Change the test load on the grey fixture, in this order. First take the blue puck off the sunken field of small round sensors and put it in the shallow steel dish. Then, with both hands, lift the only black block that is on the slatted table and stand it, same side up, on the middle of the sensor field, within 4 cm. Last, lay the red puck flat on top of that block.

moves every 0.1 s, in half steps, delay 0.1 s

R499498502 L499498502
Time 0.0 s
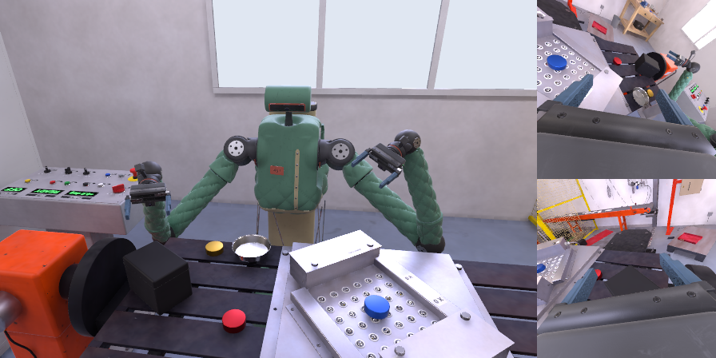C525 R407632476523526406403497475110e375724591 L583614506422535448437464569110e671710547

R499496502 L501496503
R501490503e503494497 L501490503e498496499
R501482503e503488497 L501482503e497488501
R500476504e503480499 L499476502e496482500
R498470504e503474499 L498470504e496476500
R499464502e503468499 L498464504e496470500
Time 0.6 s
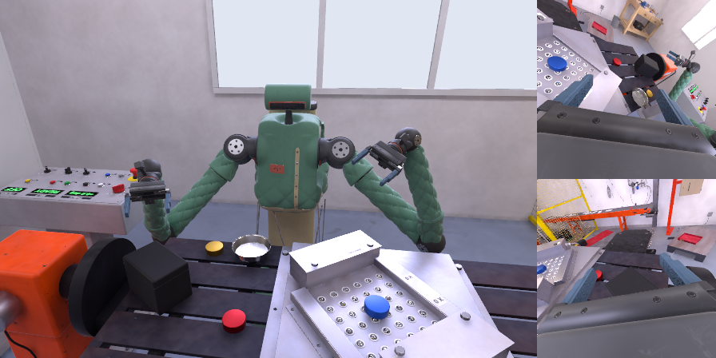C525 R407629476523527406403497475110e375721591 L583611506422535448437464569110e671707547

R499458502e503462497 L501456503e497464501
R499450502e502456496 L501450503e498456499
R499444502e501452494 L501444503e500450496
R501442503e500450491 L499444502e501448494
R501446503e501454494 L499448502e500452496
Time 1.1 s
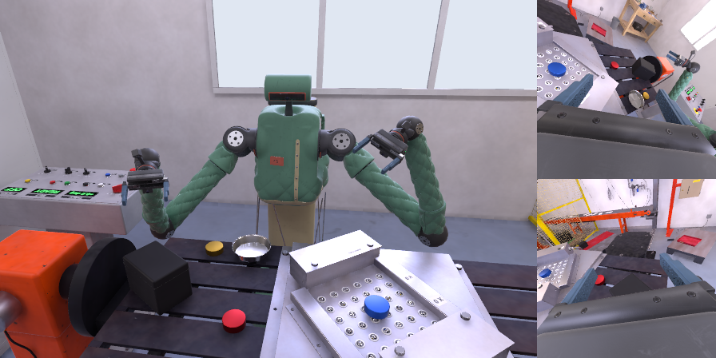C525 R407618476523526406403497475110e375710590 L583600506422535448437464569110e672696547

R499452502e502456496 L499452502e498458499
R498456504e503460499 L500454504e496462500
R498456504e503460499 L500456504e496464500
R501454503e503458497 L498454504e496460498
R499456502e503460497 L499456502e496462500
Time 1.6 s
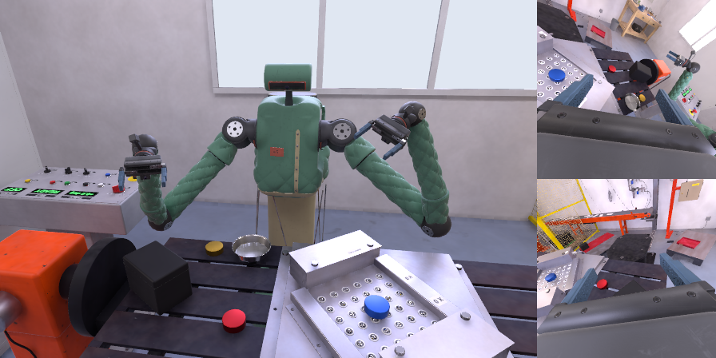C525 R407606477523527406403497475110e374698590 L583588506422535448437464569110e672684546

R499456502e503460497 L499456502e498462499
R499454502e503458497 L501454503e497460501
R500454504e503458497 L500452504e496460500
R500454504e503458497 L500452504e496460500
R498454504e503458497 L499456502e496462500
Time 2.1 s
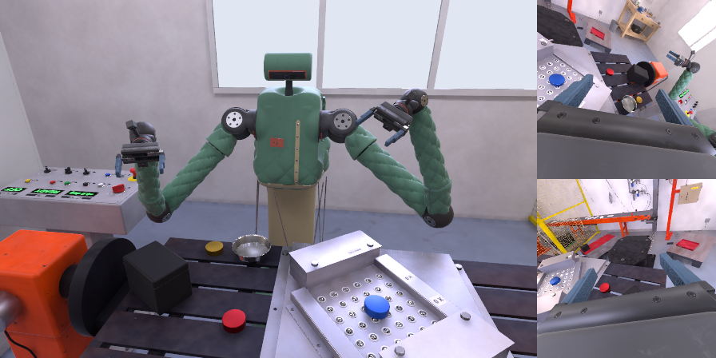C525 R407593476523527406403497475110e375685590 L583575506422535448437464569110e672670546

R499456502e503460497 L499458502e496464500
R499456502e503458497 L499456502e496462500
R501454503e502458496 L500452504e498458499
R500452504e502458496 L500452504e498460499
R498454504e503458497 L501454503e496462500
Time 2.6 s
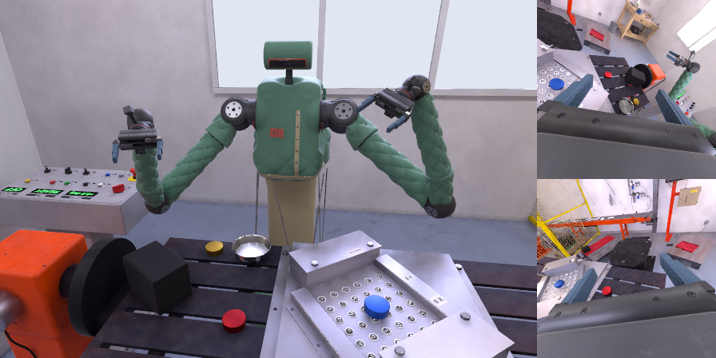C525 R407583476523527407403497475110e374676590 L583565506422535448437464569110e672661546

R499452502e503456497 L499452502e496460500
R499450502e504454495 L499450502e496456498
R499452502e503456497 L498454504e496458500
R498452504e503456497 L500454504e496460500
R500452504e503456497 L500452504e496458498
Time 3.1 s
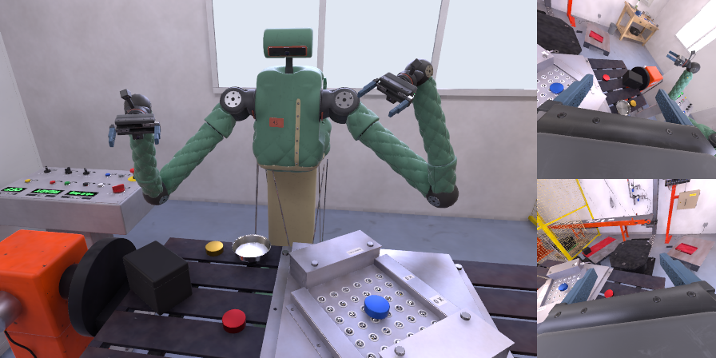C525 R407570476523527406403497475110e374662590 L583553506422535448437464569110e672647547

R500452504e502456495 L501450503e498456499
R499456502e503458497 L499454502e497460501
R499452502e502456495 L499452502e496458498
R501452503e502458495 L500454504e496460498
R500452504e502458495 L500454504e496460498
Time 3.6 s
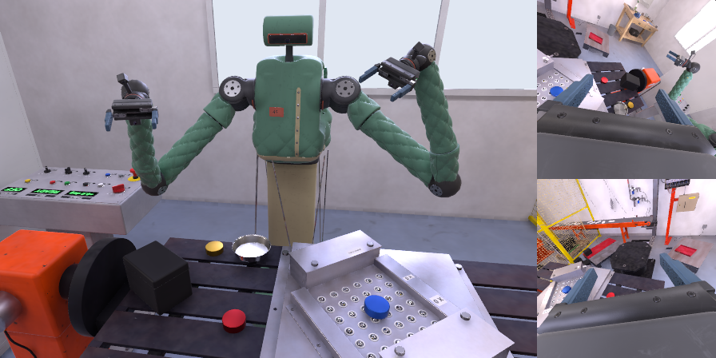C525 R407560476523527407403497475110e374652590 L583542506422535448437464569110e672638546

R498458504e503460497 L500456504e496464500
R498456504e503460497 L499454502e496462498
R499456502e504460495 L499454502e496462498
R501456503e504460495 L498458504e496464500
R499454502e504458495 L500456504e496462500
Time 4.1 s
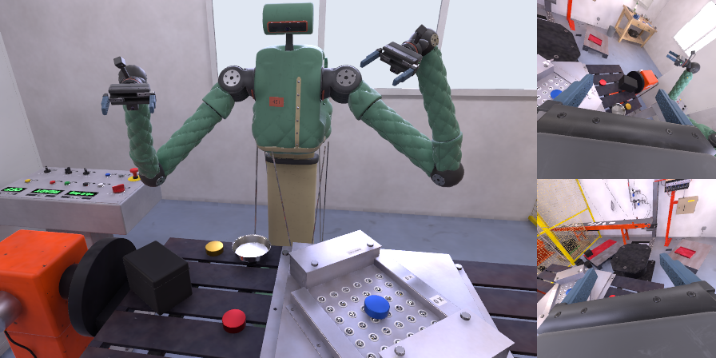C525 R407549476523527406403497475110e374641590 L583531506422535448437464569110e672627546

R498454504e503458497 L500454504e496460500
R498456504e503460497 L501454503e496462500
R500460504e504462500 L500460504e495466502
R500466504e508466501 L498466504e491474505
R498472504e506474501 L498474504e492480503
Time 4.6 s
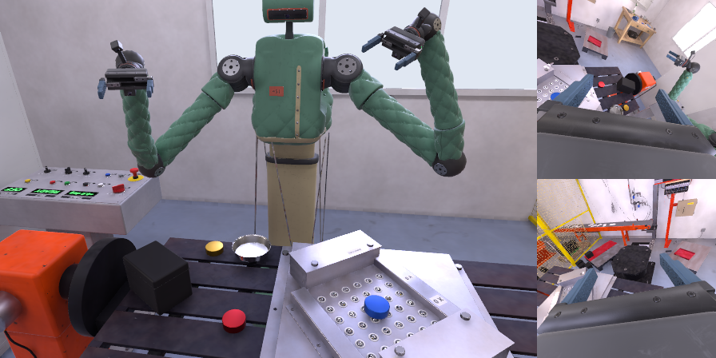C525 R407538476523527406403497475110e375631590 L583520506422535448437464569110e672616547

R499480502e505482498 L499478502e496486500
R499488502 L501486503
hold
hold
hold
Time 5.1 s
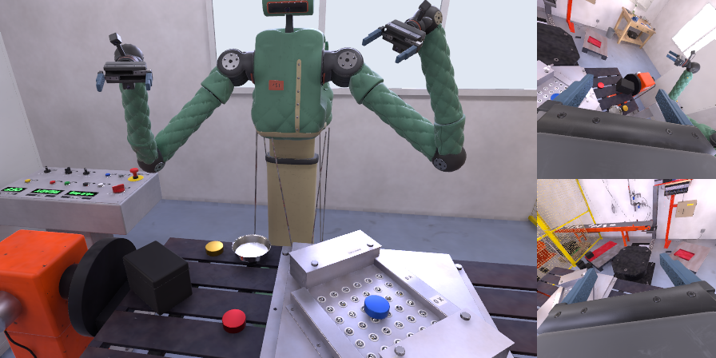C525 R407534476523527406403497475110e375626591 L583517506422535448437464569110e671612548

hold
hold
L499498497
L497506477501500503500e494508504
L491518446503498503500e496514509
L488534409503496503500e497518516
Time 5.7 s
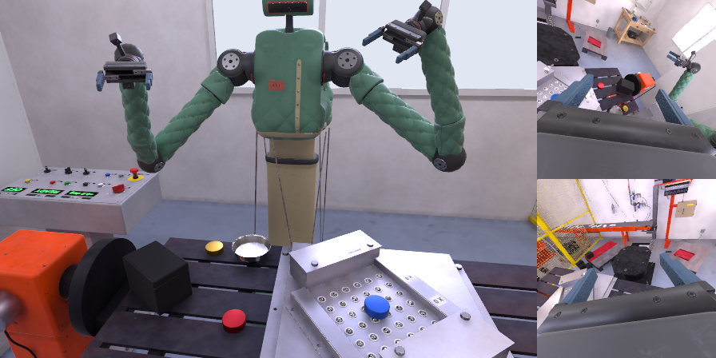C525 R407534477523527406403497475110e375626591 L583517504422535448437464569110e671613548

L485558380503494503500e497522523
L484592353505490504500e498528530
L482632334504486500500e498532534
L484676324503484493500e499534537
L486720330501484487500e498534543
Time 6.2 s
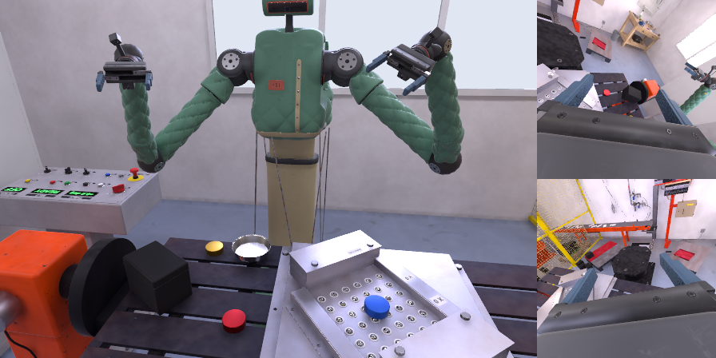C525 R407534476523527406403497475110e375626591 L578541466426536444433459562110e672620557

L491762347500484480500e499536546
L497788378497486472500e497534547
L504812412496488465500e497534547
L511806450496494465500e498530545
L516790483497498463500e497528540
